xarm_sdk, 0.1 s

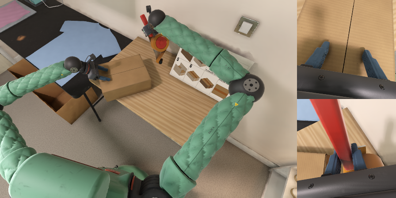R 937 -143 1077, 58 24 -77, 60 -78 21, 22. L 708 112 925, 28 -65 -70, -92 -39 0, 71. Camera 118 -226 1703, 48 6 -87, 9 -100 -2
right.set_servo_cartesian([936.8, -142.7, 1076.9, 165.1, -36.8, 46.6])
right.set_gripper_position(169)
left.set_servo_cartesian([707.7, 111.6, 925.1, -179.9, -45.4, -66.8])
left.set_gripper_position(548)

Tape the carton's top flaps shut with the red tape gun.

right.set_servo_cartesian([903.9, -152.3, 1087.8, 162.0, -48.6, 45.7])
right.set_gripper_position(1)
left.set_servo_cartesian([707.9, 111.1, 921.0, -180.0, -45.0, -66.8])
left.set_gripper_position(549)
